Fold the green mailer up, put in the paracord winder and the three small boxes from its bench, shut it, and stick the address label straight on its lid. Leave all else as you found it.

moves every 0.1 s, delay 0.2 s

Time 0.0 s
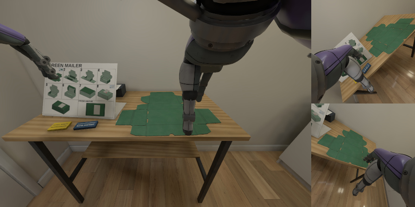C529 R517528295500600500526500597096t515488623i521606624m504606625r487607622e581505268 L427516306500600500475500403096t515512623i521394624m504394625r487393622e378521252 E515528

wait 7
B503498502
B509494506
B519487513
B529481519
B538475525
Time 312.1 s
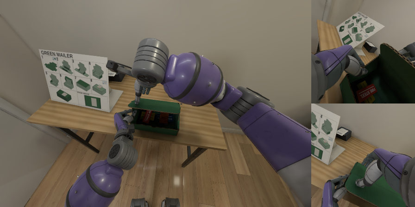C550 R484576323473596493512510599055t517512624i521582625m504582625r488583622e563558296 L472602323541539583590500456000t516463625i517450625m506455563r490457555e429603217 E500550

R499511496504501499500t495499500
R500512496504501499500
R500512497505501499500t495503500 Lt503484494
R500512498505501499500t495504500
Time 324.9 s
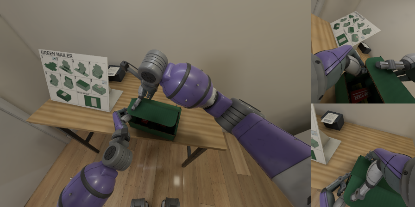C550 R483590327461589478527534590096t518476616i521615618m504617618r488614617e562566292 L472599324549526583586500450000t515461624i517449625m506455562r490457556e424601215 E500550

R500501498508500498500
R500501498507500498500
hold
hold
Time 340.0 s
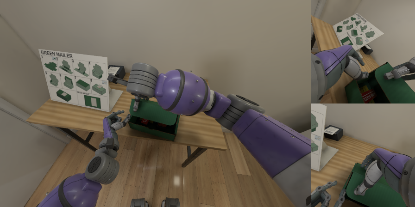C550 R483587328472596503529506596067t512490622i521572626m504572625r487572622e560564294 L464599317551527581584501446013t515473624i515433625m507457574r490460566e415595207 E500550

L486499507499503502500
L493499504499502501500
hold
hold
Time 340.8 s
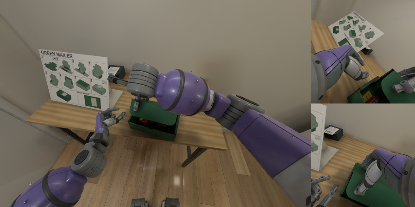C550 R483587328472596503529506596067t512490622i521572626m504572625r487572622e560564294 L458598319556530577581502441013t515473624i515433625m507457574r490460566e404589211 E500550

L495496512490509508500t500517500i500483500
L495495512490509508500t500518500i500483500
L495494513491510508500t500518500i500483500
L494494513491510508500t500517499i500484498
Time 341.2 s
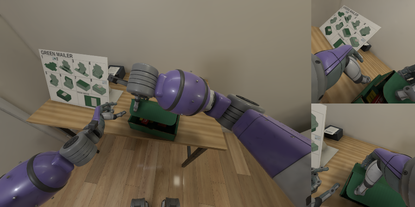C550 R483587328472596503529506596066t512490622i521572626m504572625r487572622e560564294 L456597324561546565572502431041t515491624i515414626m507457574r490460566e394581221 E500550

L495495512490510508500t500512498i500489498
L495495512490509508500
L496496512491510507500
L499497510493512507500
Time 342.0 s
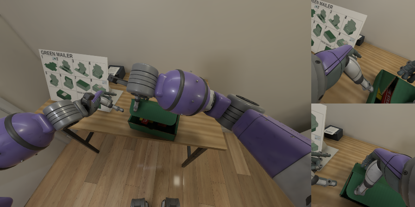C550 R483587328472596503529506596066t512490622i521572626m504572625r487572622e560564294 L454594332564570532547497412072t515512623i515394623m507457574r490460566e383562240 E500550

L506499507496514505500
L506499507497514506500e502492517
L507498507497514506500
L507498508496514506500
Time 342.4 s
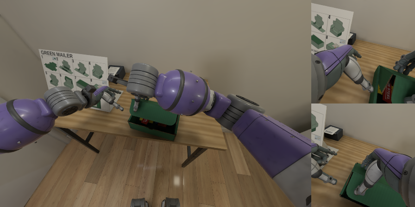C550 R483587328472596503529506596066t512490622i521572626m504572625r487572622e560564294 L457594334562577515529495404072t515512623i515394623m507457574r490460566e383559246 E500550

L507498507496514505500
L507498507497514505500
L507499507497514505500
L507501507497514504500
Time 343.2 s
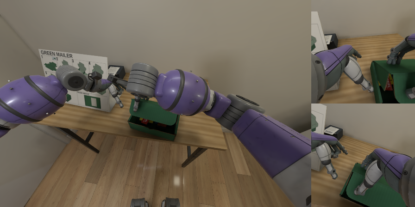C550 R483587328472596503529506596066t512490622i521572626m504572625r487572622e560564294 L462594339551584484489488401072t515512623i515394623m507457574r490460566e389557261 E500550

L507503506497515501500
L507503507497515501500
L507503507498515502500
L507504506498515502500
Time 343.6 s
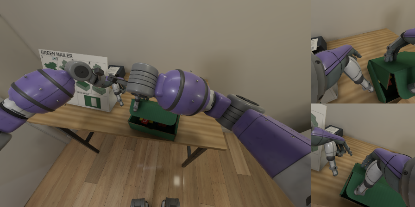C550 R483587328472596503529506596066t512490622i521572626m504572625r487572622e560564294 L465595341545584470468483407072t515512623i515394623m507457574r490460566e395559269 E500550

L507503506498514501500
L507503506497514501500
L507503505498513502500
L504502503499509502500
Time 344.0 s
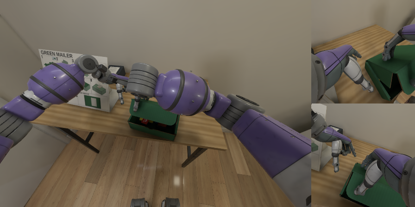C550 R483587328472596503529506596066t512490622i521572626m504572625r487572622e560564294 L468596343535584459449480416072t515512623i515394623m507457574r490460566e402559277 E500550

hold
L500500500
hold
hold
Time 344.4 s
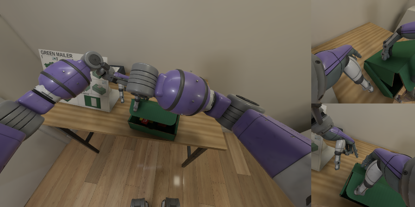C550 R483587328472596503529506596066t512490622i521572626m504572625r487572622e560564294 L469597344529584454441478422072t515512623i515394623m507457574r490460566e408559282 E500550

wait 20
L503507500
L506513499
L508516498
L507515498
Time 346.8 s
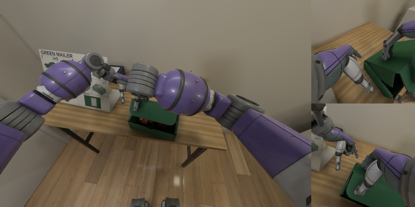C550 R483587328472596503529506596066t512490622i521572626m504572625r487572622e560564294 L470599344529584454441478422072t515512623i515394623m507457574r490460566e408559281 E500550

L507516498
L507515497e503504499
L505510496
L502505495
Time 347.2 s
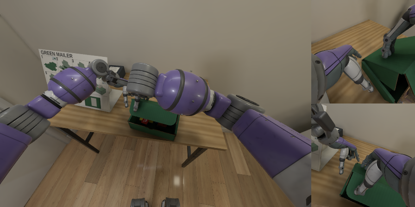C550 R483587328472596503529506596066t512490622i521572626m504572625r487572622e560564294 L473605343529584454441477422072t515512623i515394623m507457574r490460566e410562281 E500550

L501502495
L501501495
hold
hold
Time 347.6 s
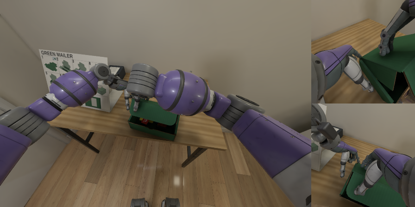C550 R483587328472596503529506596066t512490622i521572626m504572625r487572622e560564294 L474607341529584454441478422072t515512623i515394623m507457574r490460566e409563280 E500550

hold
Ri500492500m500492500r500492500
hold
hold
Rm500494499r500495499
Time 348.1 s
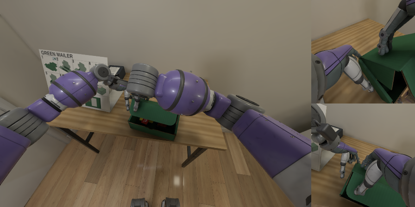C550 R483587328472596503529506596065t512490622i521570626m504570626r487570622e560564294 L474608340529584454441478422072t515512623i515394623m507457574r490460566e409564279 E500550

Rm501492498r501493498
Rm501490497r501492498
Rm501491496r501494498
Rm500494497r500498499
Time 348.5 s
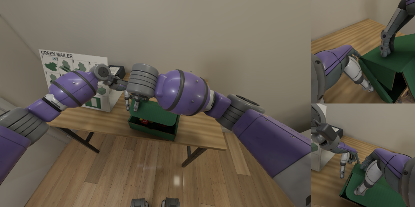C550 R483587328472596503529505596059t512490622i521564626m504564626r487564622e560564294 L474608340529584454441478422072t515512623i515394623m507457574r490460566e409564279 E500550

Rm499500499r500503500
hold
Rm499509503r499504501
Rm499513505
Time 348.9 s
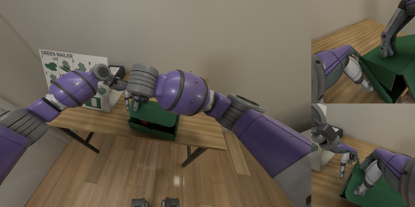C550 R483587328472596503529505596056t512490622i521564626m504558623r488560620e560564294 L474608340529584454441478422072t515512623i515394623m507457574r490460566e409564279 E500550

Rm500510504
R500501501501500499500m501499500
R500502501502500498500m501494498
R500503501503500497500m500494498
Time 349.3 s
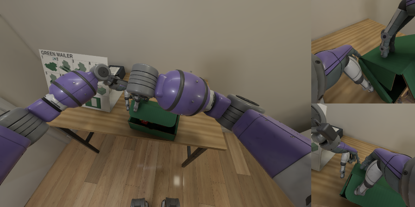C550 R483587328472596503529506596062t512490622i521564626m503570628r487564621e560564294 L474608340529584454441478422072t515512623i515394623m507457574r490460566e409564279 E500550

R501504501504500497500
R501504501504500497500
R501503501503500498500
R500504501503499498500
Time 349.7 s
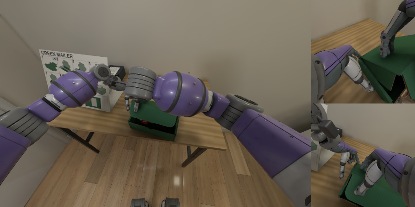C550 R483588328475597506529501596059t512490622i521564626m504564626r487564621e560564294 L474608340529584454441478422072t515512623i515394623m507457574r490460566e409563280 E500550

R501504502503499498500
R501504503503500499500
R501503503
R501504502502500499500
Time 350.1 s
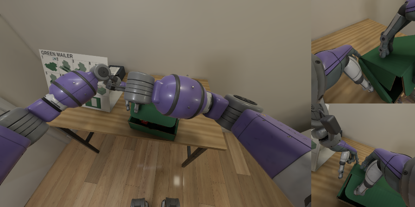C550 R483589328478597510528497596059t513489622i521564626m504564626r487564621e559564294 L474608340529584454441478422072t515512623i515394623m507457574r490460566e409564280 E500550

R501504502503500499500
R501504502 Li501501500
hold
hold
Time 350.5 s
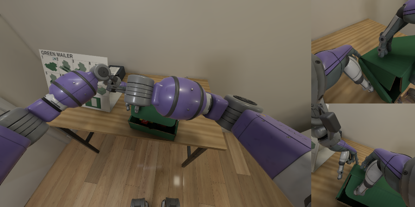C550 R483590329478597512528494596060t513489622i521564626m504564626r487564621e560564294 L474608340529584454441478422072t515512623i515394623m507457574r490460566e409563280 E500550

Li500501501
hold
hold
hold
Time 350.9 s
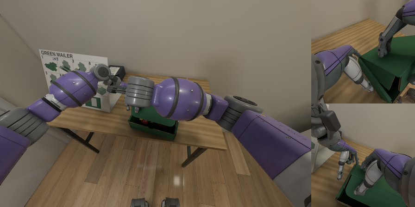C550 R483590329478597513528494596060t513489622i521564626m504564626r487564621e560564294 L474608340529584454441478422072t515512623i515394623m507457574r490460566e409564280 E500550

hold
Li500502501
hold
Li500503501
hold
hold
hold
hold
Li500503501
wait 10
R500502500503500499500
R499503498505500498500
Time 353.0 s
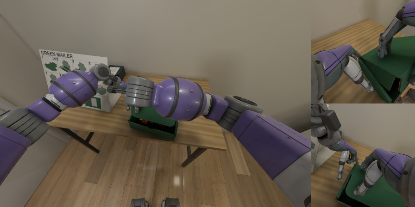C550 R483590329478597513528494596060t513489622i521564626m504564626r487564621e560564293 L474607340529584454441478422072t515512623i515394624m507457574r490460566e409563280 E500550

R499505497506500498500
R499505496506500498500
R500505497506500498500
R499505496506500498500
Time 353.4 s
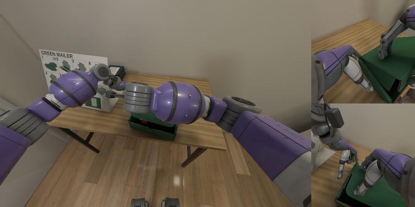C550 R483591328480596518528488595060t513489622i521564626m504564626r487564621e559565293 L474607340529584454441478422072t515512623i515394624m507457574r490460566e409563280 E500550

R499505497506500499500e500500501 Li499502501
R499506497505500499500
R500505497505500498500
R499505497505500498500m500499499 Li500502501
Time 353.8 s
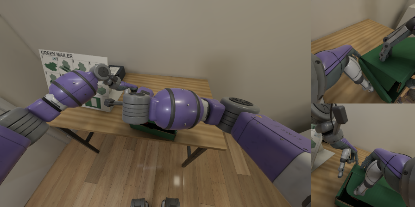C550 R483592327482595526528480594059t512489622i521564626m504564626r487564621e559565293 L474607340529584454441478422071t515512623i515395624m507457574r490460566e409563280 E500550

R499505498505500498500m501498499
R499505498505500498500
Rm501497499
hold
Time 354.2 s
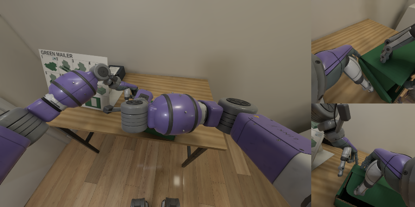C550 R482594326484593532527473592059t513489622i521564626m504564625r487564621e558566293 L474607340529584454441478422072t515512623i515394624m507457574r490460566e409563279 E500550

R500502500501500500500m499498500 Li500503501
hold
hold
Rm500501500
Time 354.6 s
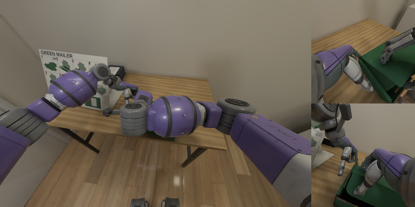C550 R482594326485593534527471592059t512489622i521564626m504563625r487564621e558566293 L474607340529584454441478422072t515512623i515394624m507457574r490460566e409563279 E500550

hold
R500502500501500500500
R500504499503500499500
R500505498504500498500
R500505498505500498500
R500505498505500498500m500499500
